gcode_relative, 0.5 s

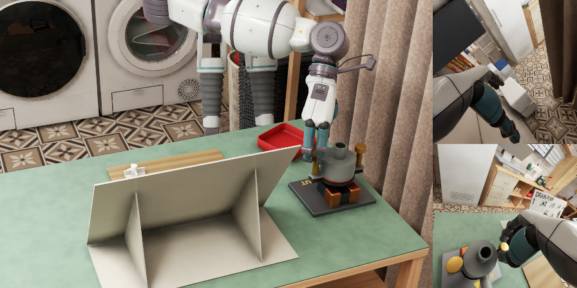R 880 46 144, 0 2 -100, 88 -47 -1, 24, tips 23 36 153, 34 79 154, 8 81 154. L 572 776 199, 0 0 -100, -100 0 0, 119, tips 21 13 152, 30 -130 154, 6 -130 154. Camera 2231 -368 1035, -84 11 -53, 12 99 2

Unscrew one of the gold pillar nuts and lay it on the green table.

T1 G91 G1 X-0.5 Y0.2 Z-3.2 A-0.2 B-0.4 C-7.2 S22.2
T1 M100 (thumb) -0.6 0.9 0.0
T1 M100 (index) -0.7 -0.9 0.1
T1 M100 (middle) 0.9 -3.4 -0.6
T2 G91 G1 X0.3 Y0.0 Z0.0
